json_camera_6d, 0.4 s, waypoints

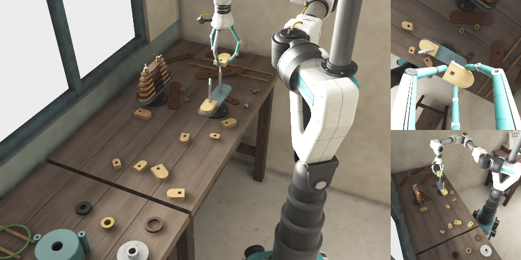R 105 -279 1679, 2 78 63, 45 -57 69, 53, tips 0 -32 199, 29 16 199, -30 16 199. Base. Camera 1051, -3 -78 -63
{"arm": {"position": [0.105, -0.279, 1.679], "rotation": [-0.892, -0.267, 0.365, 0.451, -0.566, 0.690], "gripper": 0.053, "thumb": [0.000, -0.032, 0.199], "index": [0.029, 0.016, 0.199], "middle": [-0.030, 0.016, 0.199]}, "base": [0.000, 0.000, 0.000]}

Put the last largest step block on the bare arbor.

{"arm": {"position": [0.103, -0.267, 1.685], "rotation": [-0.892, -0.267, 0.364, 0.451, -0.566, 0.690], "gripper": 0.038, "thumb": [0.000, -0.031, 0.199], "index": [0.022, 0.014, 0.198], "middle": [-0.023, 0.015, 0.198]}, "base": [0.000, 0.000, 0.000]}
